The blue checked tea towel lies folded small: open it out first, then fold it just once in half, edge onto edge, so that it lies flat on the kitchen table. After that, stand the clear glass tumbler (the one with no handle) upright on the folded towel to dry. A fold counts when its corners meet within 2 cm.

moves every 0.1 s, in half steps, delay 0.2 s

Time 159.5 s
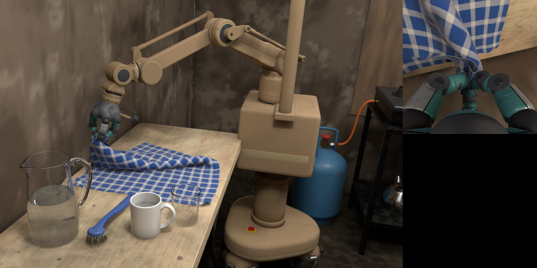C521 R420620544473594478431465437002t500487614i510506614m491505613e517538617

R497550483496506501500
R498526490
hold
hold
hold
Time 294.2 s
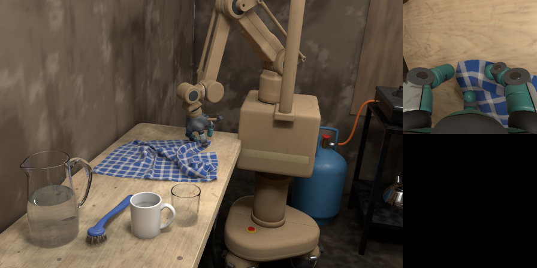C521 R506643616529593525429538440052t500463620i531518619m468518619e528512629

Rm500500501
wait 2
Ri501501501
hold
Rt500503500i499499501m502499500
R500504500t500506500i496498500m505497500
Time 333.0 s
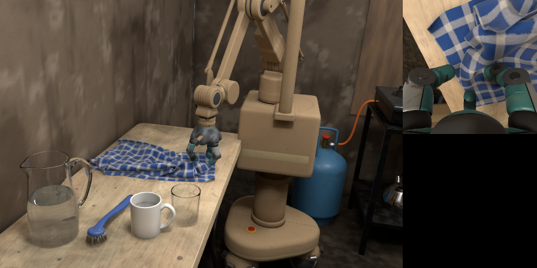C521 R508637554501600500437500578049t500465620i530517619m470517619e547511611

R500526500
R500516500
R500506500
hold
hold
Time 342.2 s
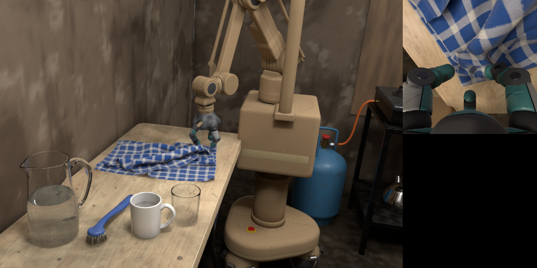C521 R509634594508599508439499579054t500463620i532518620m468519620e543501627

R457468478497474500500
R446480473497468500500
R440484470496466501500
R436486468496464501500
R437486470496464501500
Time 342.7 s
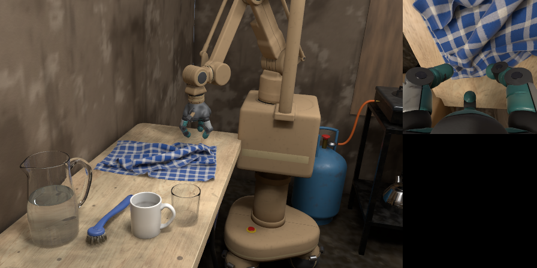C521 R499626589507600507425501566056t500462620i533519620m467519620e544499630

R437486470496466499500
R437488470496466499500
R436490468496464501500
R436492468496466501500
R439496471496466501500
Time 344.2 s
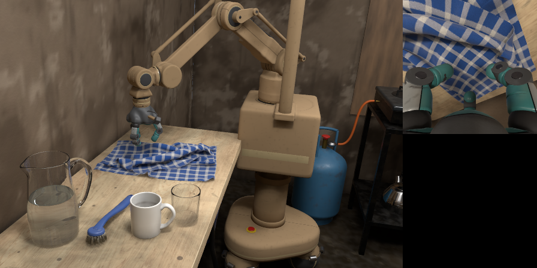C521 R450626566502600502402502480056t500461620i533519620m467519620e525522621

R447510474497470503500
R456508479499476501500
R467506485499484501500
R483502492499492501500
hold
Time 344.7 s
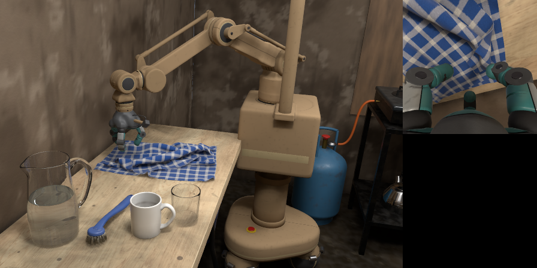C521 R437629559500600501410501456056t500461620i533519620m467519620e518536618

hold
hold
R500504500500492500500t500502500i498499500m502499500
R497508500500484500500t500501500i499499500m501499500
R497512500500482500500t500506498i493496497m507496497
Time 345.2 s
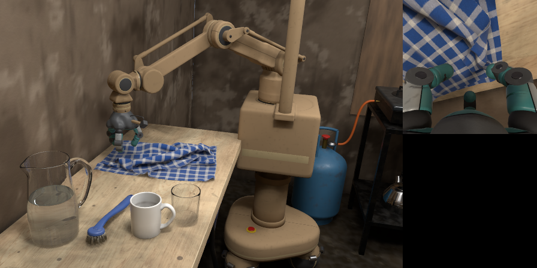C521 R435629558500600501412500452056t500462620i533519620m467519620e517539618

R497512500500480500500t500502500i499499500m501499500
R499512499500480500500t500502499i497498499m503498499
R499512499500480500500t500507497i491495496m509495496
R499512499500482500500t500500501i500500501m500500501
R499512501500482500500t500504499i494497498m505497498
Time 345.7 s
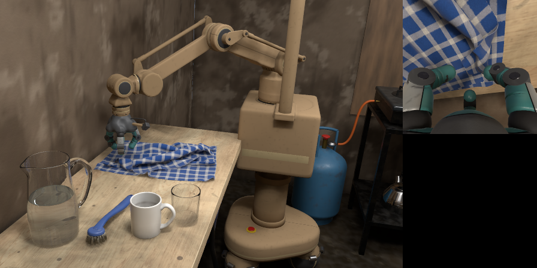C521 R435632558500600501422500438045t500466618i528516618m472516618e516542617

R499512501500480500500t500497502i504502502m496502502
R497510500500480500500
R499510499500482500500
R499512499500482500500
R499516499500484500500
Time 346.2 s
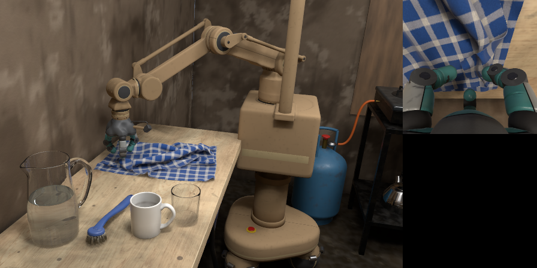C521 R434636558500600501434500425046t500466619i528516619m471516619e515544617

R499518499500488500500
R500522500
R501522501
R501516501
R500506500
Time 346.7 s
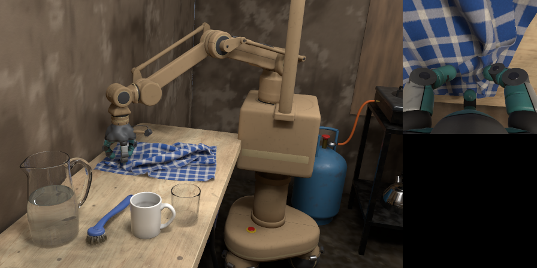C521 R434640558500600501441500420047t500466620i529517619m471517619e515547616

hold
hold
R500506500t500502500i500500501m500500501
R500510500t500505500i496498501m504498501
R500508500t500509500i493496500m507496500
R501502501t500505500i496497500m505497500
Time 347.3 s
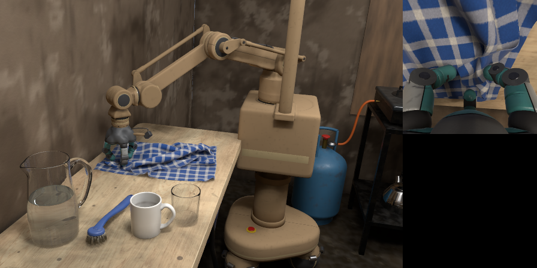C521 R434643558500600501440500420047t500467620i529517619m471517620e514550616

Rt500505500i495497500m505497500
Rt500501499i498499499m502499499
Rt500506497i493496496m507496496
Rt500502500i498499500m502499500
Rt500501500i498499499m502499499
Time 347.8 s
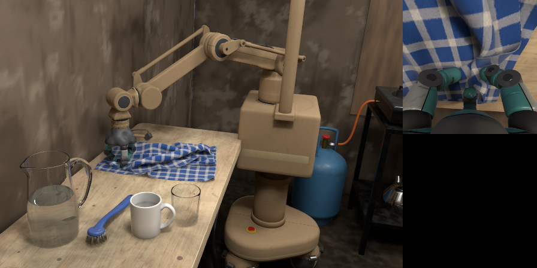C521 R434643558500600501440500420033t500474619i523513620m477513620e514550616

Rt500498501i502501501m498501501
R500498500t500502501i498499501m502499501
Rt500504501i497499501m503498501
hold
R503494503t500505500i495497503m505497503
R504488507t500506499i494497502m506497502
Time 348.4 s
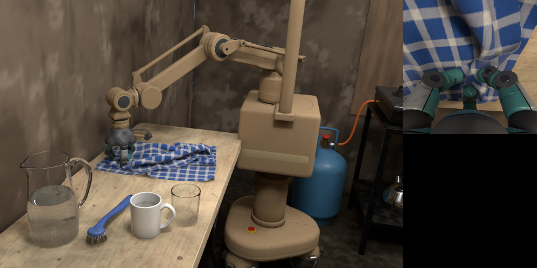C521 R434643558500600501440500420024t500478620i520511620m480511620e514550616

R506480511t500506500i493496501m506496501
R507476513t500506499m506496498
R510470515t500505500i495497498m505497498
R510468518t500505499
R510468518t500505499
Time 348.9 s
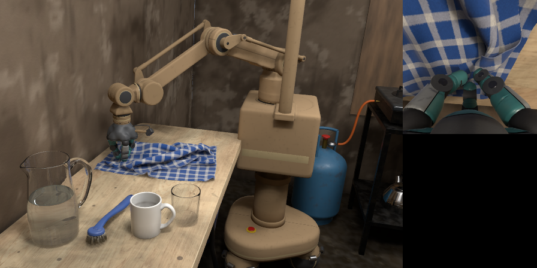C521 R435638560500600501440500420009t500486620i514508622m487508622e516543618

R509470514
R506482508t500503499
Rt500503499
Rm497502501
R500498500t500505497i494496496m507496496
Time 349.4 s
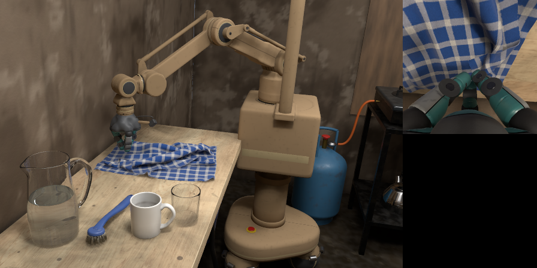C521 R437633563500600501440500420004t500491619i512507621m488507621e517536620

Rt500499501i502501501m499501501
Rt500498501i501500500m499500500
R498500493t500490501i504502502m496502502
R497500483t500488502i505503500m494504500
R497502477t500487500i510506499m489506500
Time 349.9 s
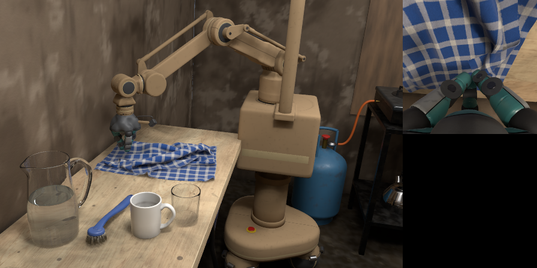C521 R437633563500600501440500420004t500490619i512507621m489506621e517537619

R498504476t500486500i512507498m487507498
R500508477t500485501i515509501m484509501
R500512480t500489500i510506500m489506500
R500512480t500494500m493504500
R500512480
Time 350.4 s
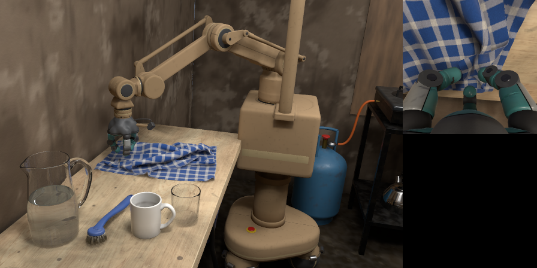C521 R436635557500600501440501420038t500470620i526515621m475514620e517542616

R500512480
R500512483
R501506490
R501502496
hold
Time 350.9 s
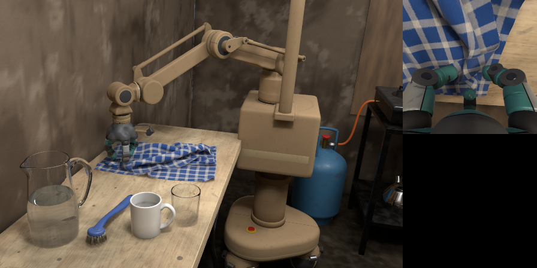C521 R436638553500600501440501420044t500468620i528516620m472516620e516548614

hold
R503508503
R506516506
R507520507
R506518506
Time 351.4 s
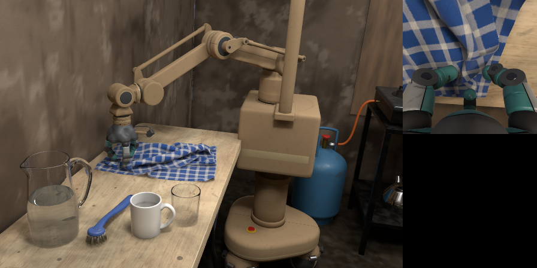C521 R437639553500600501440500420044t500468620i528516620m472516620e516548614

R504512504
hold
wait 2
Rt500504500i496498500m503498500
Rt500505500i495497500m505497500
Rt500506500
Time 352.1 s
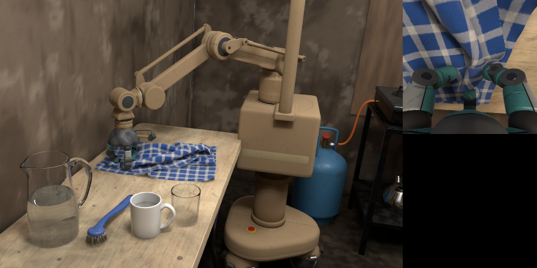C521 R438642554500600501440500420044t500468620i528516620m472516620e516548614

Rt500506500i494497500m505497500
Rt500506500m505497500
Rt500505497i493496496m507496496
Rt500502499i497499499m502499499
Rm501499500
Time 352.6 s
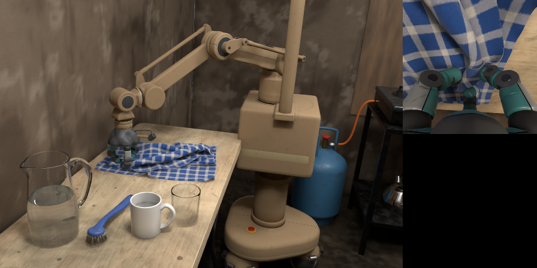C521 R438642554500600501440500420030t500475620i522513620m478513620e516548614

Rt500499501m499500501
Rt500503498i495497496m505497497
Rt500507496i490494493m510494493
Rt500499500i499500500m501500500
Rt500501500i498499499m502499499
R500498500t500504498i494497496m505497496
R500494500t500511493i486492488m514492488
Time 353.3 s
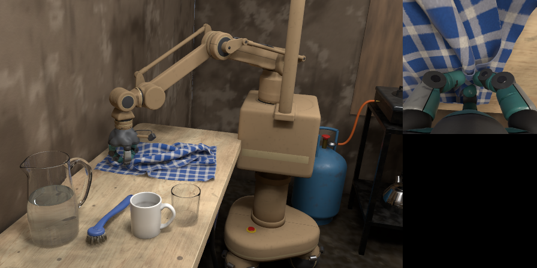C521 R437642554500600501440500420016t500480617i515509616m485509616e516548614

Rt500513491i484491486m516491486
Ri489493489m511493489
R500496503t500507495i490494491m510494491
R503492506
R504484513i490494490
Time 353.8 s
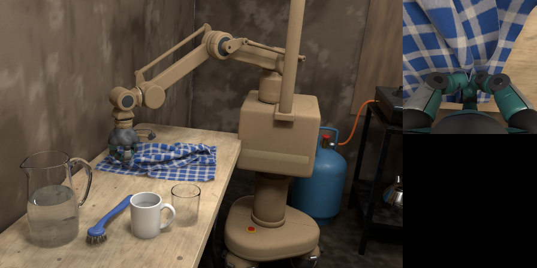C521 R437641554500600501440500420003t500486614i509505612m491505613e516548614

R506478517t500508495m510494490
R507472521i489494489
R510468524t500508494m511494489
R510466527t500508494
R509468525
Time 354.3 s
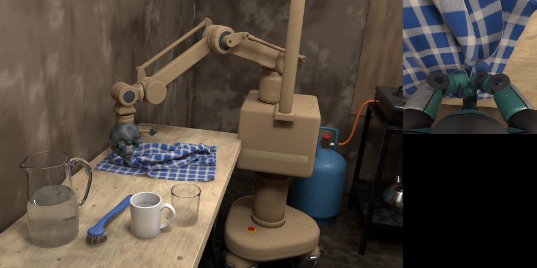C521 R439637558500600501440500420002t500487615i509505613m491505613e518539617

R506476520
hold
hold
hold
hold
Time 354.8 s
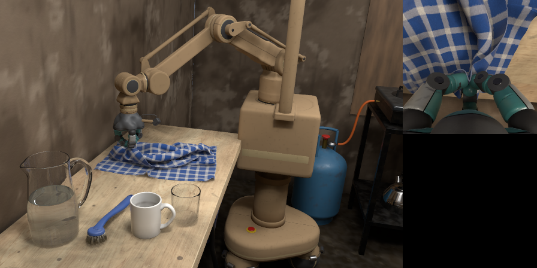C521 R440631562500600501440500420002t500487615i509505613m491505613e519533619

hold
R506486525
R511476552
R515468570
R515470570
R517476575
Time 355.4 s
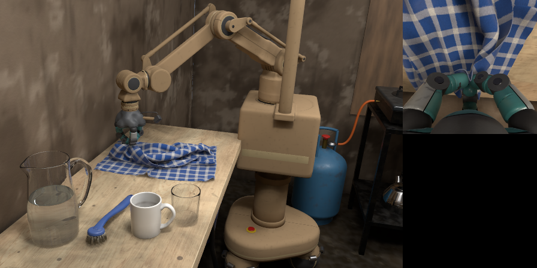C521 R442628569500600500441500420002t500487615i509505613m491505613e520525624

R517480578
R517486578
R517492575
R517496578
R517496578
